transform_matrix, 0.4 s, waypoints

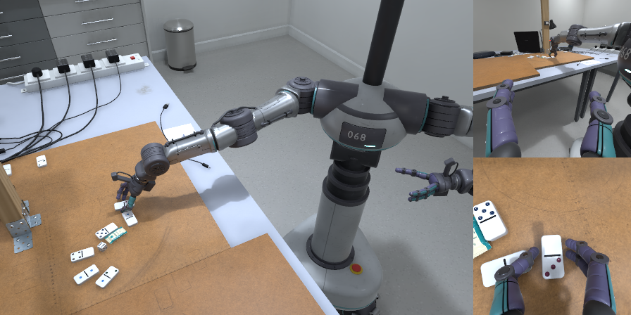R 423 -559 14, 26 -54 -80, -80 -58 13, 30, tips 0 -21 96, 8 20 97, -8 20 97. L 240 114 117, 27 -96 -7, -96 -26 -9, 83, tips 0 50 96, 8 -49 97, -8 -49 97. Camera 967 -63 726, -73 -24 -64, -31 95 -1
right matrix: 0.536 -0.802 0.263 0.423 -0.606 -0.582 -0.541 -0.559 0.588 0.130 -0.799 0.014; gripper: 0.030; thumb: 0.000 -0.021 0.096; index: 0.008 0.020 0.097; middle: -0.008 0.020 0.097
left matrix: -0.067 -0.960 0.270 0.240 -0.091 -0.264 -0.960 0.114 0.994 -0.089 -0.070 0.117; gripper: 0.083; thumb: 0.000 0.050 0.096; index: 0.008 -0.049 0.097; middle: -0.008 -0.049 0.097

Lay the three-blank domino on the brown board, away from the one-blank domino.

right matrix: 0.536 -0.802 0.263 0.423 -0.606 -0.583 -0.541 -0.559 0.588 0.130 -0.799 0.012; gripper: 0.022; thumb: 0.000 -0.017 0.096; index: 0.008 0.015 0.097; middle: -0.008 0.015 0.097
left matrix: -0.068 -0.960 0.270 0.239 -0.091 -0.264 -0.960 0.114 0.994 -0.090 -0.070 0.117
